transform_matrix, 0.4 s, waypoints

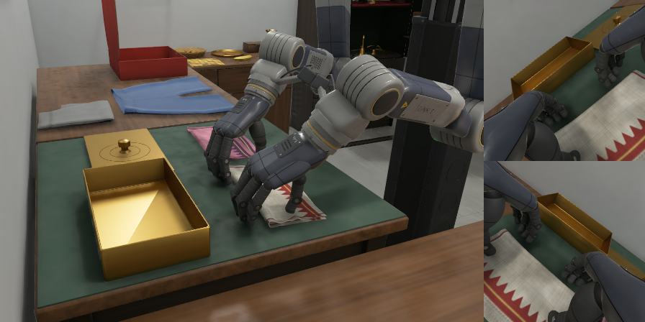R 454 37 16, 1 16 -99, 100 9 2, 54, tips 15 12 125, 21 82 126, 4 80 125, -13 82 122, -28 84 109. L 479 165 16, -2 -16 -99, -95 31 -3, 56, tips 14 -11 124, 21 -82 125, 4 -82 125, -13 -83 121, -28 -84 109. Base. Camera 804 659 359, -45 -80 -41, -88 48 1
right matrix: -0.097 0.995 0.006 0.454 0.983 0.094 0.157 0.037 0.155 0.021 -0.988 0.016; gripper: 0.054; thumb: 0.015 0.012 0.125; index: 0.021 0.082 0.126; middle: 0.004 0.080 0.125; ring: -0.013 0.082 0.122; little: -0.028 0.084 0.109
left matrix: -0.312 -0.950 -0.025 0.479 -0.937 0.312 -0.157 0.165 0.157 -0.026 -0.987 0.016; gripper: 0.056; thumb: 0.014 -0.011 0.124; index: 0.021 -0.082 0.125; middle: 0.004 -0.082 0.125; ring: -0.013 -0.083 0.121; little: -0.028 -0.084 0.109
base: 0.000 0.000 0.000

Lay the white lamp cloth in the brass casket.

right matrix: -0.097 0.995 0.003 0.450 0.983 0.095 0.155 0.037 0.154 0.018 -0.988 0.013; gripper: 0.049; thumb: 0.015 0.017 0.124; index: 0.021 0.079 0.126; middle: 0.004 0.079 0.125; ring: -0.013 0.075 0.122; little: -0.028 0.077 0.109
left matrix: -0.310 -0.950 -0.030 0.475 -0.937 0.311 -0.159 0.166 0.160 -0.021 -0.987 0.013; gripper: 0.051; thumb: 0.015 -0.014 0.124; index: 0.021 -0.079 0.125; middle: 0.004 -0.081 0.125; ring: -0.013 -0.078 0.121; little: -0.027 -0.080 0.109
